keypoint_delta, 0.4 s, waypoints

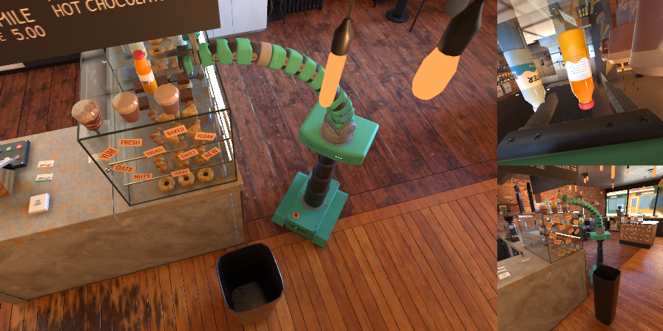R -351 791 966, -98 10 -18, 18 0 -98, 88. Camera 2467, -2 84 54, 100 2 0

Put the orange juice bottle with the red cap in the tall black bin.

R441501503494482480510483484
